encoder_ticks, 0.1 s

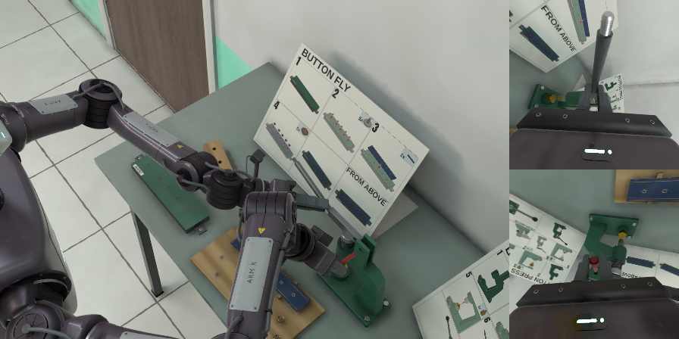R joints 106 45 -104 102 -76 -25 129, 609 -243 208, 56 -20 -80, -16 93 -34, 16. L joints 63 22 -82 92 4 -41 -38, 656 -109 216, 85 -47 -25, 7 -37 93, 11. Torso joints 712. Base. Camera 165 -725 1388, 28 52 -80, 88 -47 0
3252,2561,869,3204,1184,1762,3515,16,2765,2295,1116,3097,2095,1576,1620,11,712,0,0,2048

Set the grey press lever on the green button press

3252,2561,869,3205,1184,1762,3516,0,2765,2294,1113,3096,2102,1581,1618,0,712,0,0,2048
